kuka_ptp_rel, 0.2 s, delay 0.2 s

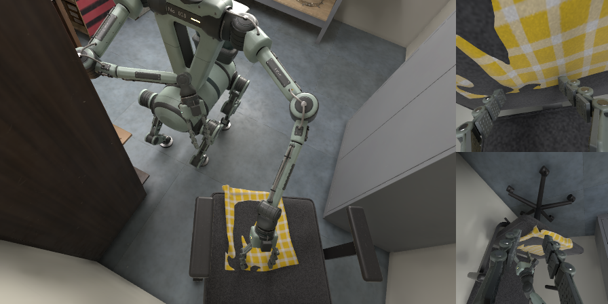R joints 70 4 -96 117 -148 72 -116, 380 231 599, 38 54 -75, -82 58 0, 40. L joints 79 62 -115 59 77 -27 44, 667 626 481, 51 26 -82, -47 88 -1, 93. Torso joints 141. Camera 821 443 1373, -50 -11 -86, -44 89 14

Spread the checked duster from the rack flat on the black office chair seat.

R: PTP_REL {A1 0.45, A2 0.60, A3 0.37, A4 0.61, A5 0.63, A6 0.51, A7 0.02}
L: PTP_REL {A1 -4.63, A2 -4.49, A3 6.68, A4 -11.27, A5 10.77, A6 0.89, A7 -15.53}
L: GRIP(92.5)
